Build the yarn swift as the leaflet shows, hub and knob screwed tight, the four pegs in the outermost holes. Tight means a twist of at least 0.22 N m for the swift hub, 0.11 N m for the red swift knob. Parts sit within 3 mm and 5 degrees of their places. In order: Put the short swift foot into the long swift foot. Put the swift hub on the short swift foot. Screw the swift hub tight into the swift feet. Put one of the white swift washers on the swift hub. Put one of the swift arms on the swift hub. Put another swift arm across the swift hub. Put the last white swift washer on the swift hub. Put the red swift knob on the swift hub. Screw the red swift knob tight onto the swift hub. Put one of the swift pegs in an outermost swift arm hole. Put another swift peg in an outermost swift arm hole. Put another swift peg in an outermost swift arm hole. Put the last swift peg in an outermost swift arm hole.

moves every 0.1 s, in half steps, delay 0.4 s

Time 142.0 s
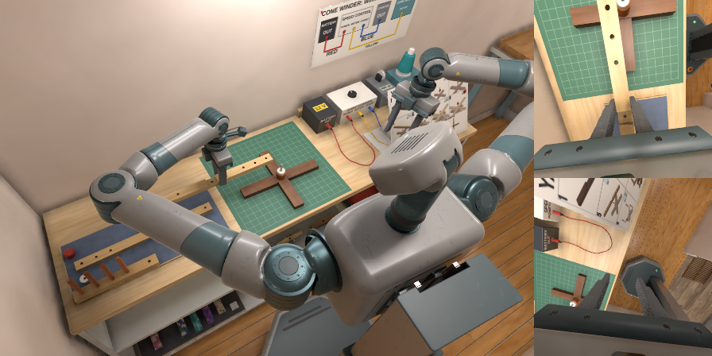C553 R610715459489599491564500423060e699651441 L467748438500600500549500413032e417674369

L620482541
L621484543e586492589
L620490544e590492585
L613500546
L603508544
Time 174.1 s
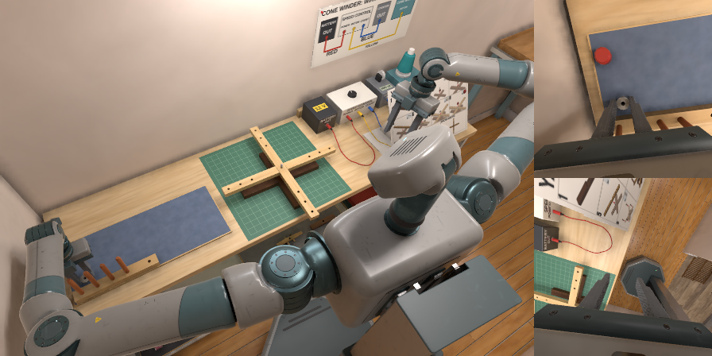C553 R610715458489599491564500423060e699651441 L365772357500600500587500550029e410679289

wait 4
L503490500
L501480501
L501462504
L506444509
L518426518
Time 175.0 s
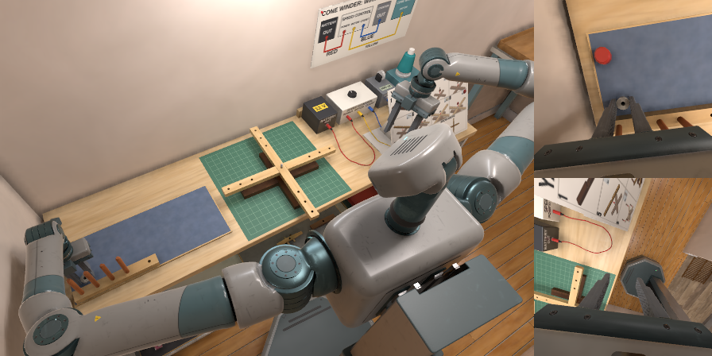C553 R610715458489599491564500423060e699651441 L365772357501600500587500550029e410679289

L535418530
L562430545
L589450561
L609468570
L616478571
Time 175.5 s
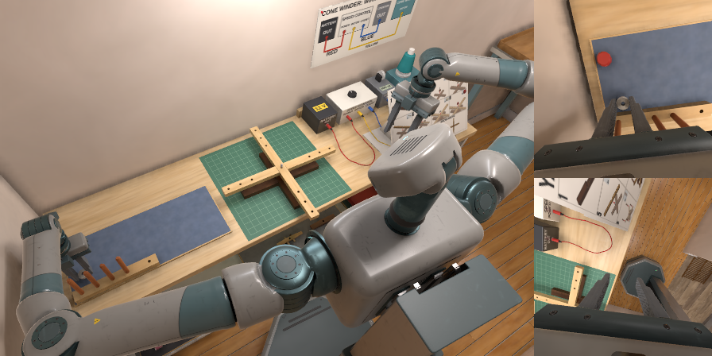C553 R609715458489599491564500423060e699651441 L366764358500600500587500550029e410678288

Re500500500 L616482571e490494538
L614486570
L613486571
L613488571
L613490571
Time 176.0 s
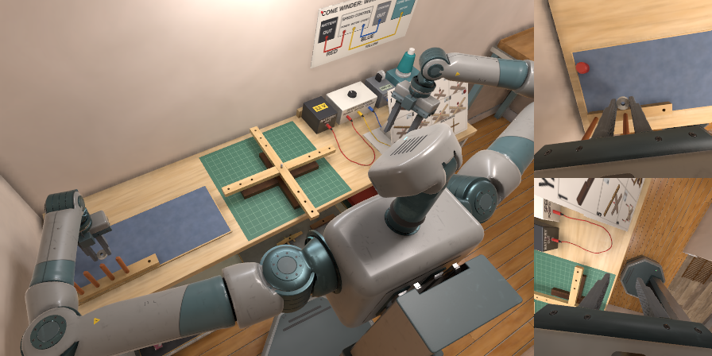C553 R610715459489599491564500423060e699651441 L382754370500600500587501550029e409677290

L614492570
L614492570e488494582
Re496502504 L616490571e491492590
L614488572e494490599
L614486572e498492606
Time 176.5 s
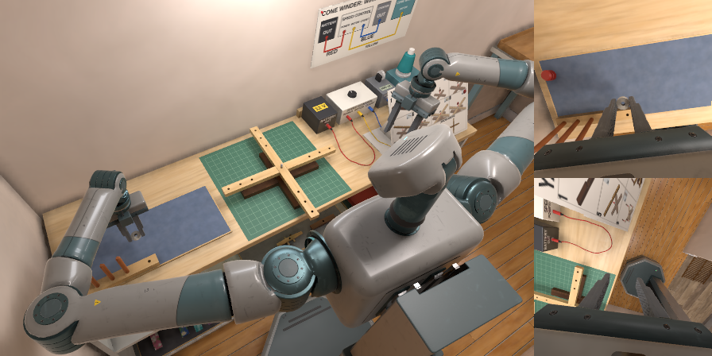C553 R610715459489599491564500423060e699651440 L405752385500600500586500550029e407676301

L613486571
L613486568
L612486567
L609486567
L609486567e522490616
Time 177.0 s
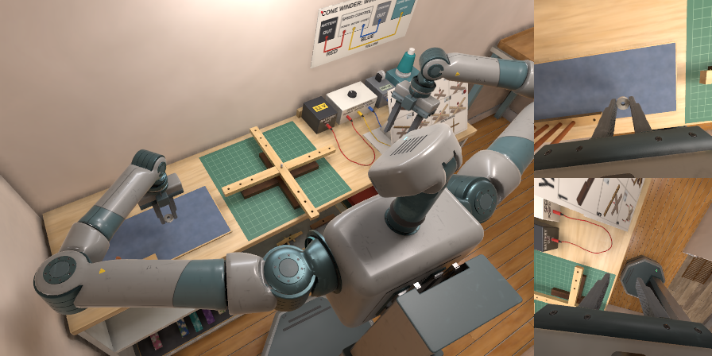C553 R610715459489599491564500423060e699651441 L428750400500600500586500550029e405674319

L610486568
L612486570
L612486570
L612488570
L609488570
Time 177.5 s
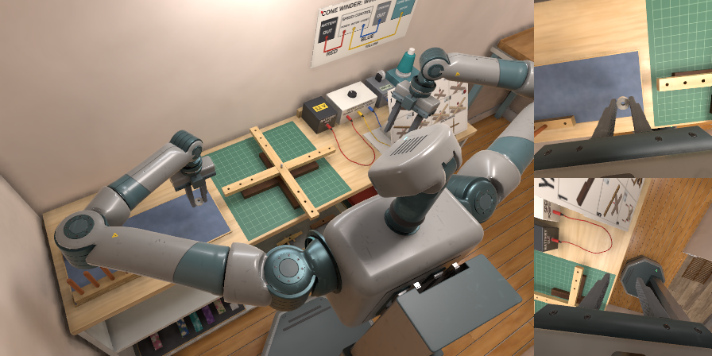C553 R610715459489599491564500423060e699651441 L451748415500600500586500550029e407673342

L610488571e562490619
Re497492503 L612488570
L614486570
L616488568
L616488568e586494604
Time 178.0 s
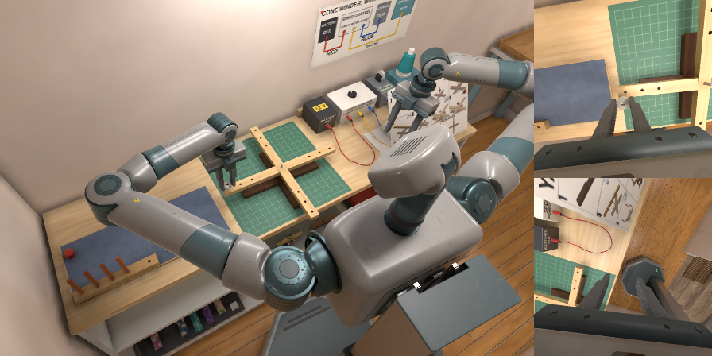C553 R610715459489599491564500423060e699652440 L473745429500600499586500550029e416672367

L616494565e589496598
Re496500504 L613500560e592498592
L606506555
L583520544
L558528533
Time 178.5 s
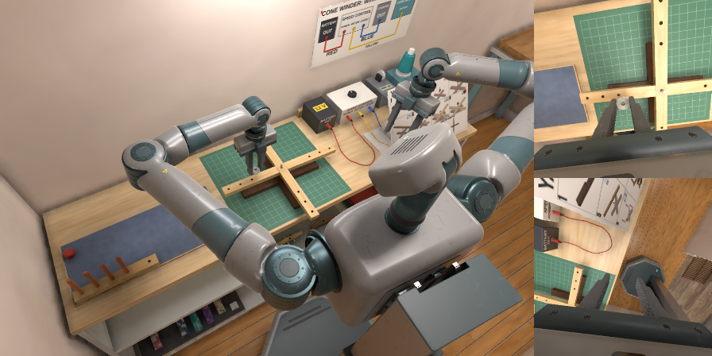C553 R610715459489599491564500423060e699651440 L494743443500600499586500550029e431670390

L528532517
L511526506
L500516500
hold
hold
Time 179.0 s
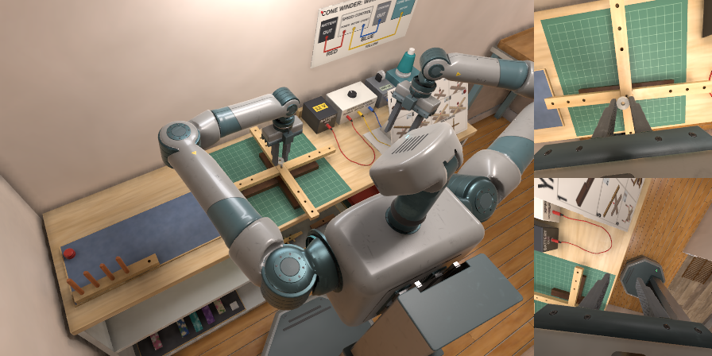C553 R610715459489599491564500423060e699651441 L516746456500600499587500550029e448672406

hold
hold
hold
hold
hold
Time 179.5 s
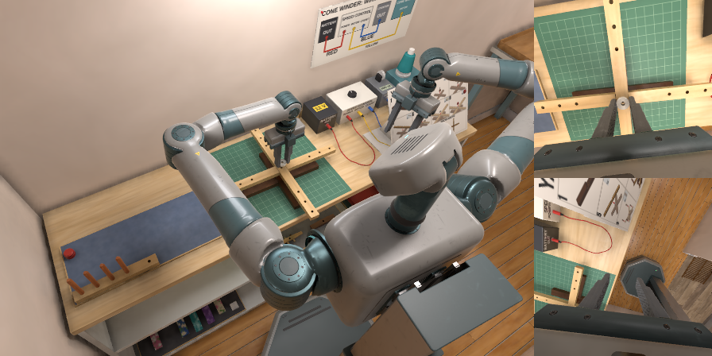C553 R610715459489599491564500423060e699651441 L518749457500600500587500550029e449674407

hold
L497498494
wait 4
L499502499
L497506500
L499510499
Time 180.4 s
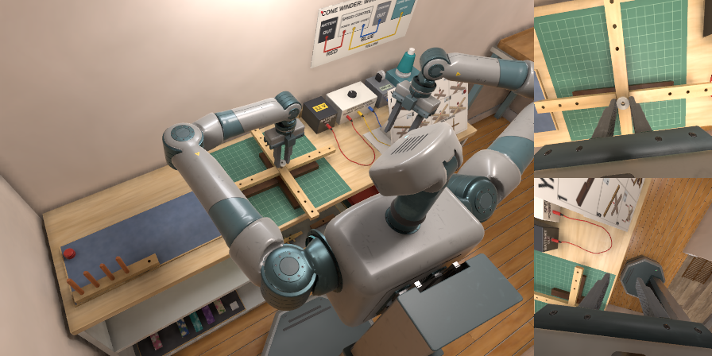C553 R610715459489599491564500423060e699651441 L517749456500600500587500550029e449674406

L499510499
L500510497
L500512497
L500512497
L500514497
L500512497
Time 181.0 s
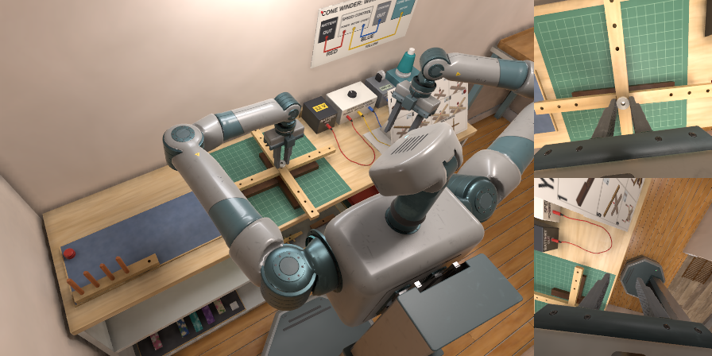C553 R610715459489599491564500423060e699651441 L517751457500600500587500550029e449675406

L500512497
L499510496
L499510496
hold
hold
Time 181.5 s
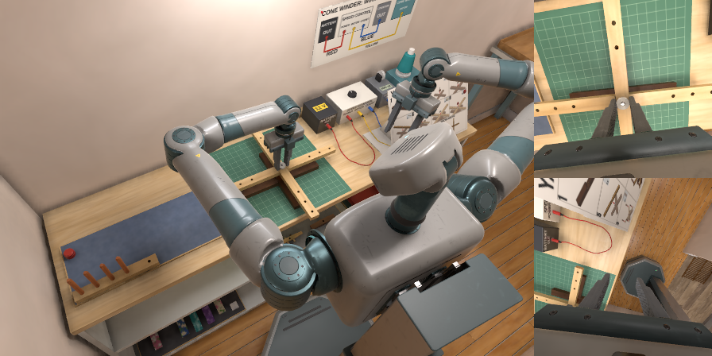C553 R610715459489599491564500423060e699651441 L518754457500600500587500550029e449677407

hold
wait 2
L499504496500500500517
hold
hold
L500504497500500500500
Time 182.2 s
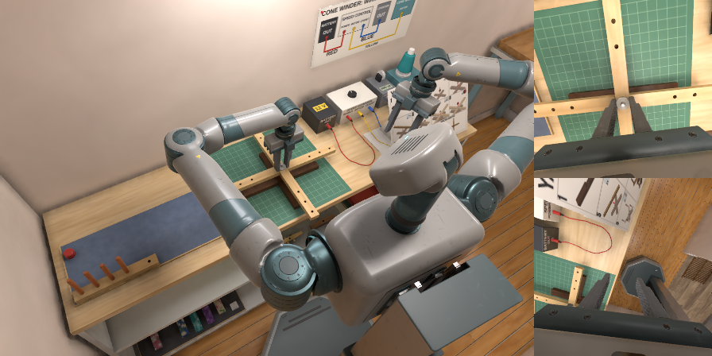C553 R610715459489599491564500423060e699651441 L517755457500600500587500550029e449678406

L500500497
L500492497
L500478497
L500458497
L500450497e500468500
L500456497
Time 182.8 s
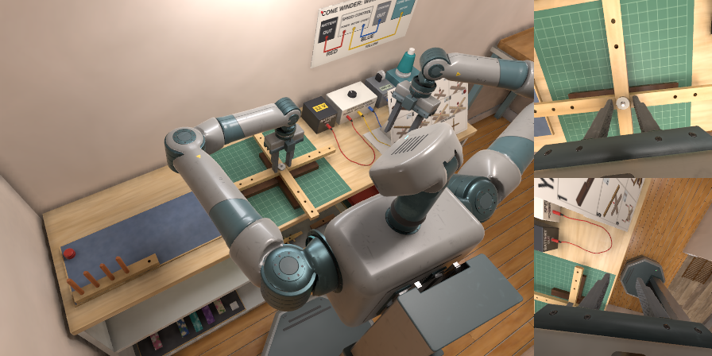C553 R610715459489599491564500423060e699651441 L517755457500600500587500550046e449678407

L499470499
hold
hold
hold
L500498497
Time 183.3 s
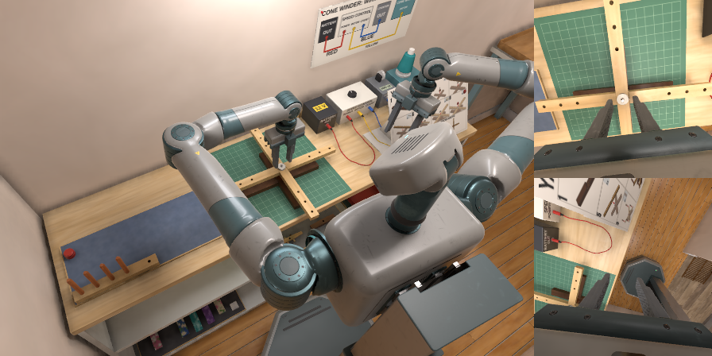C553 R610715459489599491564500423060e699651441 L518748456500600500586500550046e449673406

hold
L499498496
L493498493500498500500
L484498490500496500500
L468498484500492500500
L451500476500488500500
L431500467500484500500
L411502459500480500500
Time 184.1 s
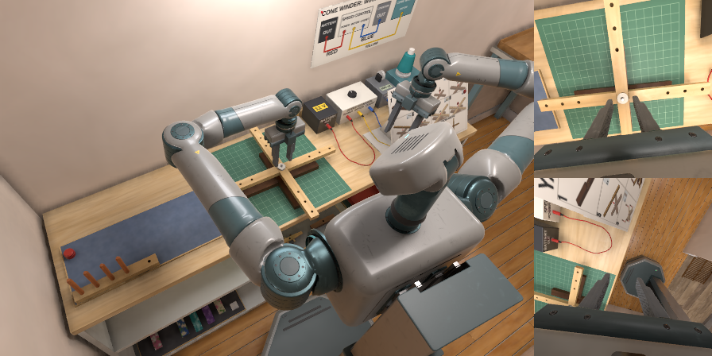C553 R610715459489599491564500423060e699651441 L517747456500600500586500550046e449672406

L397500450500476500500e424498426
Re494500503 L386500444500472500500e418496415
L381496440500472500500e417492405
L379494437500472500500
L379498437500472500500
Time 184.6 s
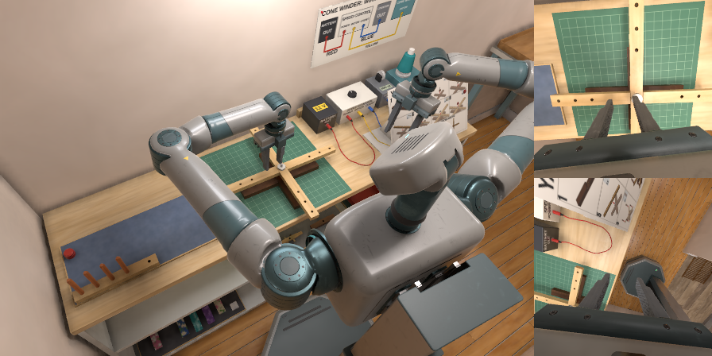C553 R610715459489599491564500423060e699651441 L507747452500600500582500558046e440673399

L380498439499470501500
L381498443499470501500
L381498443499470501500
L380498442500472500500e451500394
L379498440500472500500e456498394
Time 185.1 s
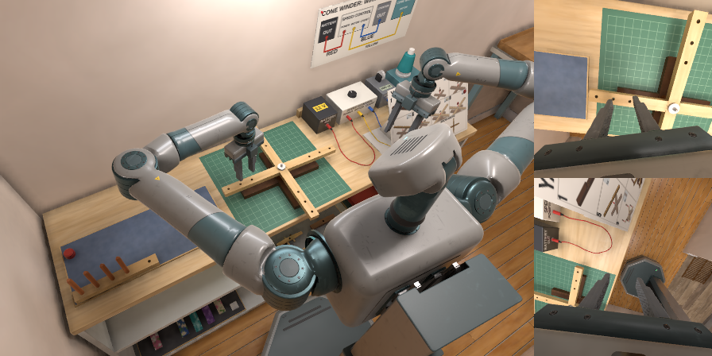C553 R610715459489599491564500423060e699651440 L483747441500600501569499572046e423672380

L381500440500472500500e464496398
L384500440500470500500
L384502440499470501500
L383502439499470501500
L383502439499472501500
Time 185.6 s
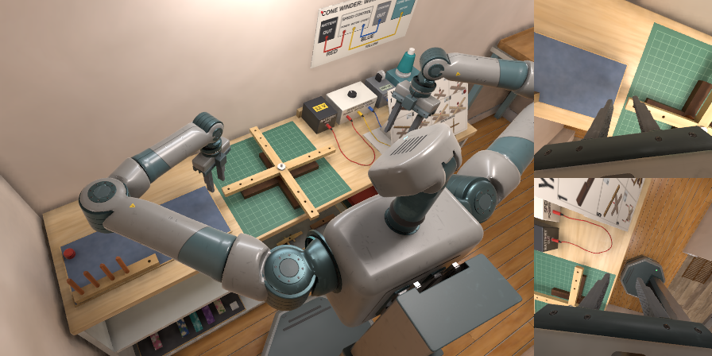C553 R610715459489599491564500423060e699651440 L459747429500600500552499585046e412672358

L381500440500472500500
L381500443500472500500
L379498446500470500500e495498429
L381500446499470501500
L381500446500470503500
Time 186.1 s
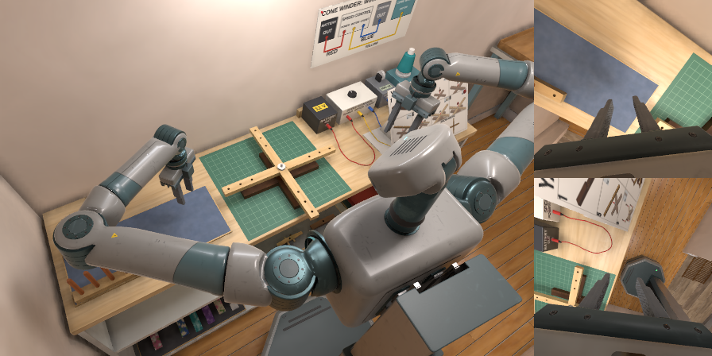C553 R610715459489599491564500423060e699651440 L435747417500600500534500594046e407673337

L380502444500472503500
L379502443500472503500
L379500443500472500500
L381500443500472500500
L381498443500470500500
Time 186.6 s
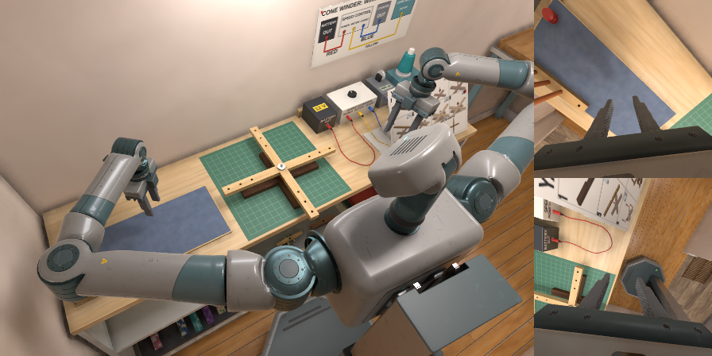C553 R610715459489599491564500423060e699651440 L410748406501600500514500599046e405674321

L383498444500472503500e503498483
L383500444500472503500e501498493
L383504444500474503500e503498500
L383516444500478503500e499506507
L386528447500482503500e497508517
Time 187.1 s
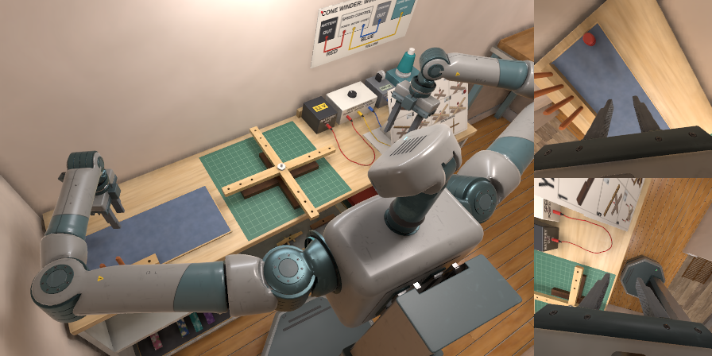C553 R610715458489599491564500423060e699651440 L385748395501600500493500600046e405675312

L394538450500486503500
L408542456500490503500
L429548463
L452550474500496503500
L473542487
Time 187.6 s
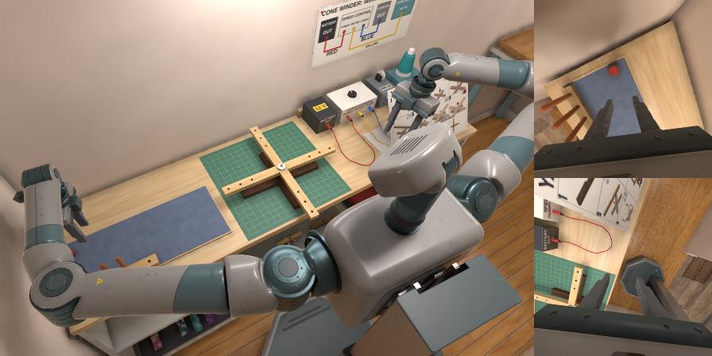C553 R610715458489599491564500423060e699651441 L361751384501600500476500597046e405675311

L489530494
hold
L503504500
hold
hold
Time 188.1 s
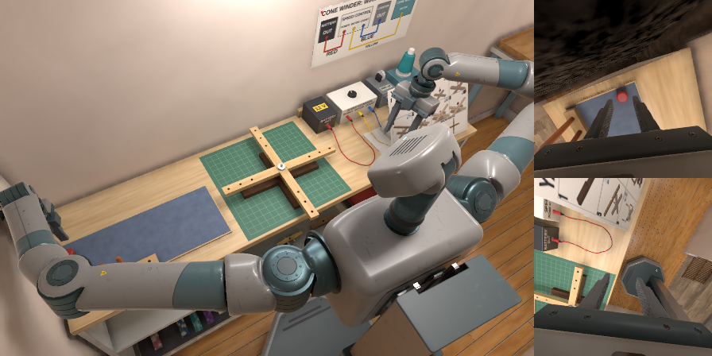C553 R609715458489599491564500423060e699651441 L347760377501600500471500596046e405679316

hold
hold
hold
hold
hold
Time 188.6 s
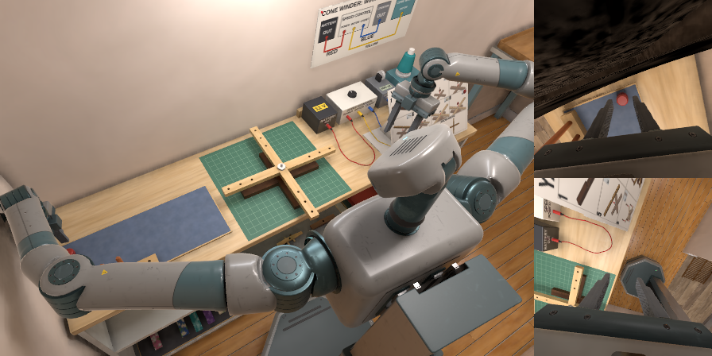C553 R610715458489599491564500423060e699651441 L346762377500600500471500596046e405680317

L504496501
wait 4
L504502499
L506508497
L504516496
L504520496
L504524496
L503526497
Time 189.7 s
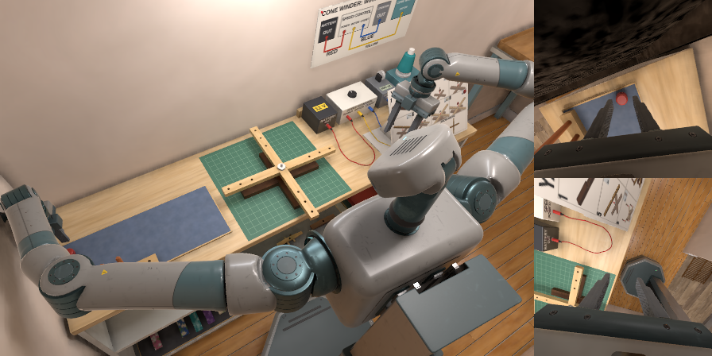C553 R610715458489599491564500423060e699651441 L347763377500600500471500596046e405680317

L503524500
L503524500
L503520500
L501516499
L501510499500500500500
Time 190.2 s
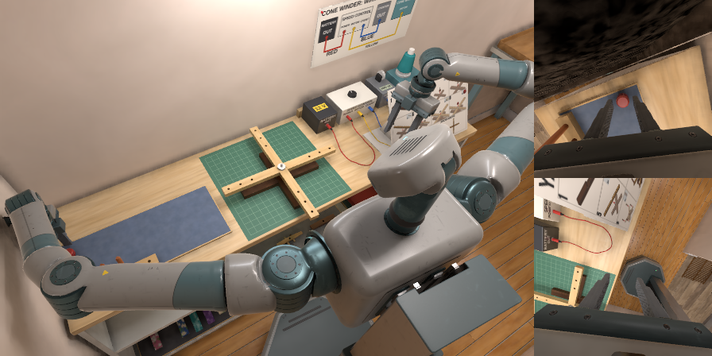C553 R610715458489599491564500423060e699651441 L347767377500600500471500596046e405681317

hold
hold
hold
L501496499500500500497
hold
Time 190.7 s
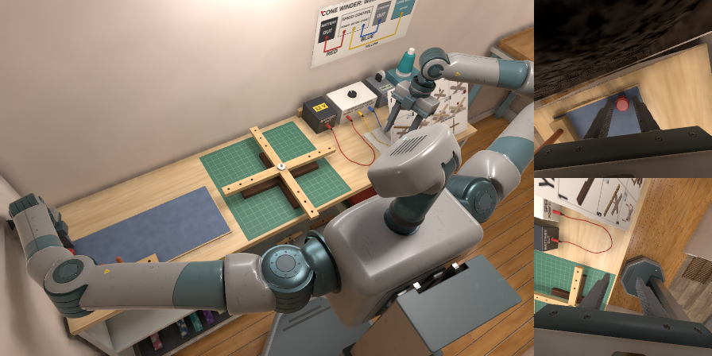C553 R610715458489599491564500423060e699651441 L347772377500600500471500596046e405683318

L503496500500500500497
L503498500
L503498500500500500497
hold
L501498499500500500497
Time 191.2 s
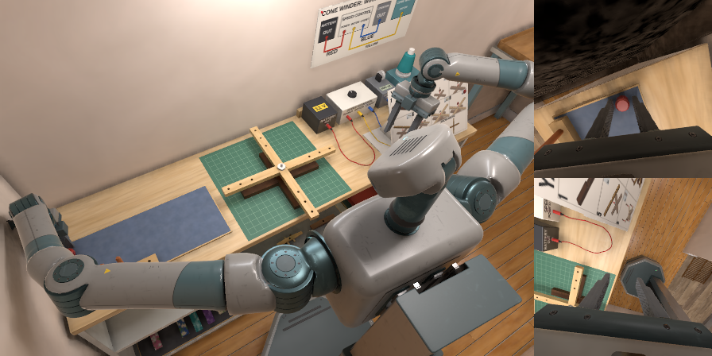C553 R610715458489599491564500423060e699651441 L347772377500600500471500596040e405683318

hold
L501496499500500500497
hold
L501496499500500500497
hold
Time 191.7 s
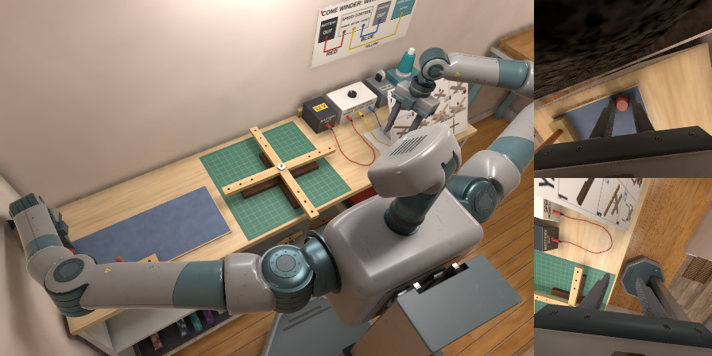C553 R610715458489599491564500423060e699651441 L347772377500600500471500596034e405683318

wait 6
L504490499
L507480499
L508460500
L513440504
L530422513e500466480
L551416526
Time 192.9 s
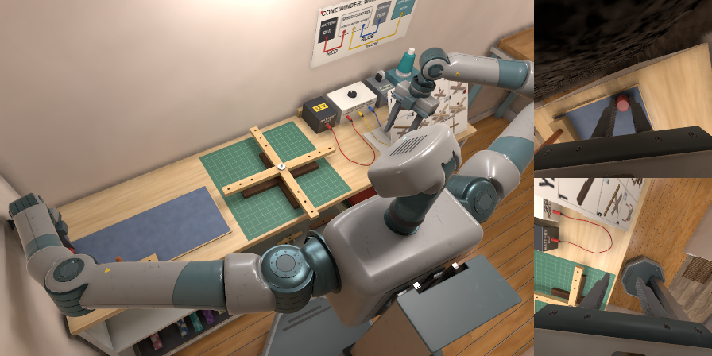C553 R609715458489599491564500423060e699651441 L347771377501600500471500596030e405683319

L579432537
L602454548
L619472554
L626480553
L627484554e499492501
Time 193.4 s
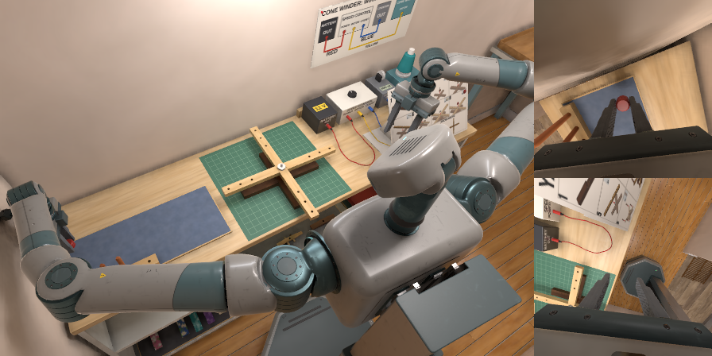C553 R609715458489599491564500423060e699651441 L352759379500600500471500596030e405679315

L627486554e499492513
L626486556e499492524
L624488554e498496533
L624486554e500494537
L624486554
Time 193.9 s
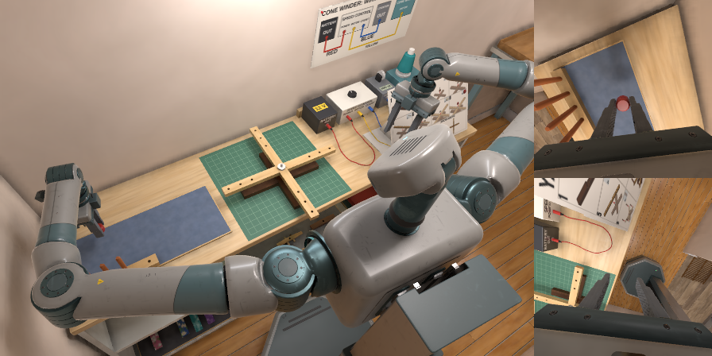C553 R610715459489599491564500423060e699651441 L376753390499600500471500596030e406676311

L627486554
L629488553
L630488554
L629488556e505494579
L626488556e507492583
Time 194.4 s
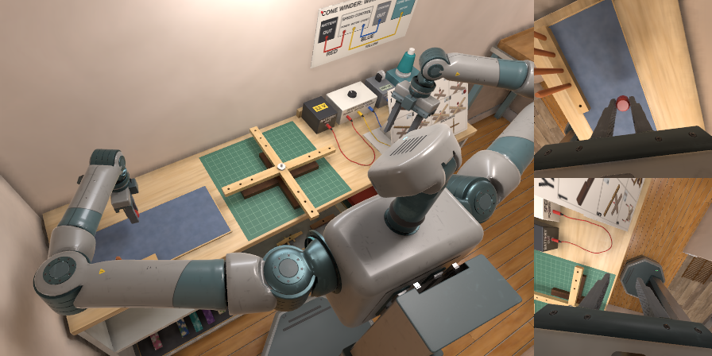C553 R610715459489599491564500423060e699651441 L401751402500600500471500596030e405675316

L623486556e511488591
L621488554
L623488553
L623486553
Re496498501 L626484553e528490605
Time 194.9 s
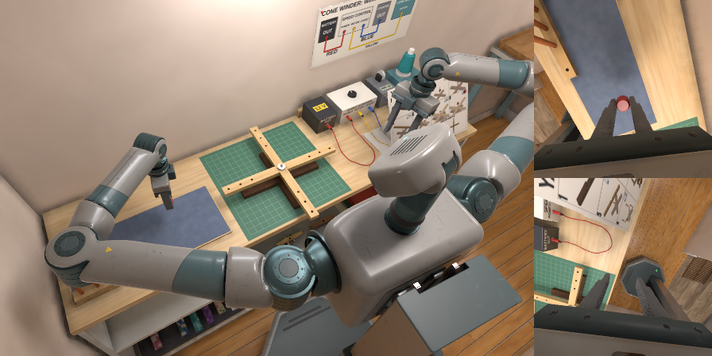C553 R610715459489599491564500423060e699651441 L427749414500600500471500596030e406674330

L627484554
L629486556
L627486557
L627488557
L626488556e560490612
